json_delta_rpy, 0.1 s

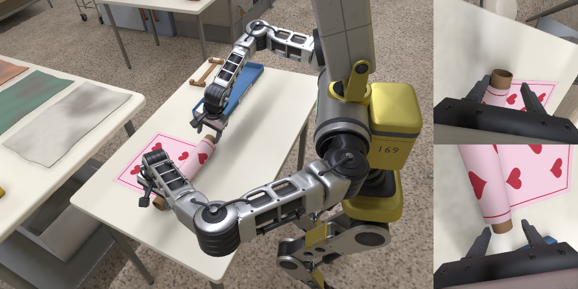R 477 -78 878, 28 -8 -96, 92 -26 29, 66. L 560 217 879, 28 -7 -96, 92 -25 29, 66. Base. Camera 137 688 1668, 27 -65 -71, -96 -25 -13

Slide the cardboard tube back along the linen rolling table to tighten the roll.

{"right": {"position": {"x": 0.0, "y": -0.4, "z": -5.3}, "rotation": {"roll": -0.7, "pitch": -1.9, "yaw": 0.0}, "grip": 0.61}, "left": {"position": {"x": -0.4, "y": 0.3, "z": -5.6}, "rotation": {"roll": -0.4, "pitch": -1.8, "yaw": 0.0}, "grip": 0.58}}
